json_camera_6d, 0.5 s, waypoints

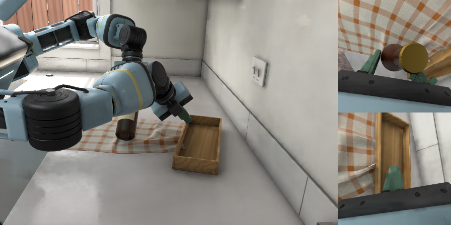R 54 18 979, 51 53 68, 80 -58 -15, 0. L -126 -44 1064, -3 100 -4, 100 3 8, 62. Base. Camera 433, 6 -94 -33
{"right": {"position": [0.054, 0.018, 0.979], "rotation": [-0.315, -0.615, 0.723, 0.800, -0.582, -0.146], "gripper": 0.000}, "left": {"position": [-0.126, -0.044, 1.064], "rotation": [-0.082, 0.040, 0.996, 0.996, 0.033, 0.081], "gripper": 0.062}, "base": [0.000, 0.000, 0.000]}

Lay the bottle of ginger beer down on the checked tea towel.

{"right": {"position": [0.050, 0.021, 0.978], "rotation": [-0.321, -0.614, 0.721, 0.802, -0.581, -0.137], "gripper": 0.028}, "left": {"position": [-0.146, -0.044, 1.048], "rotation": [-0.035, 0.055, 0.998, 0.998, 0.051, 0.032], "gripper": 0.052}, "base": [0.000, 0.000, 0.000]}
